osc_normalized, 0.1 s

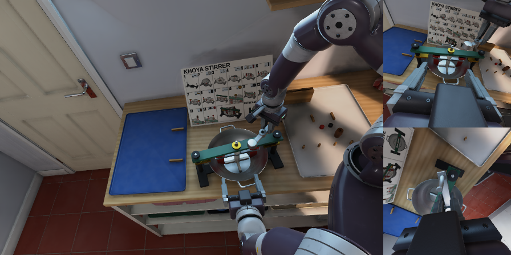R 314 -358 229, 0 0 -100, -86 52 0, 17. L 381 -131 228, 29 -87 -40, -95 -32 0, 94. Base. Camera 339 147 937, 29 -52 -80, -95 -26 -18

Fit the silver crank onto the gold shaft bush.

[0.048, 0.020, -0.003, 0.013, -0.003, -0.083, 1.00, 0.000, 0.000, 0.000, 0.000, 0.000, 0.000, -1.00, 0.000, 0.000, 0.000]
